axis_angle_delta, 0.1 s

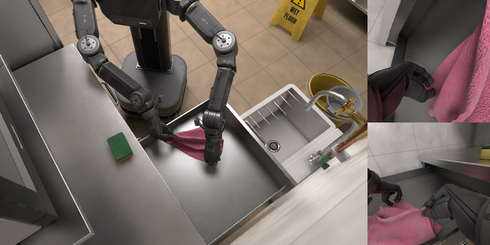R 610 286 71, 1 75 -67, 100 2 4, 0, tips 13 32 106, 19 41 105, 7 41 107, -8 36 47, -18 35 43. L 646 464 14, -6 29 -96, -99 14 10, 11, tips 13 -29 103, 20 -52 104, 5 -53 104, -8 -34 54, -18 -33 49. Camera 1042 416 1141, -42 -8 -90, -18 98 0

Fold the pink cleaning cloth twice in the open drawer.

right position: 0.0 0.0 0.0; thumb: 0.1 2.1 -0.8; index: -0.2 -0.8 -0.4; middle: -0.3 -1.1 -0.6; ring: 0.0 -0.1 0.0; little: 0.0 -0.1 0.0
left position: 1.2 0.0 -0.2; rotation: 0.26 0.96 0.07 0.3; gripper: 1.8; thumb: -0.1 0.5 0.1; index: 0.0 -0.2 0.1; middle: 0.0 -0.2 0.1; ring: 0.0 0.0 0.1; little: 0.0 0.0 0.1
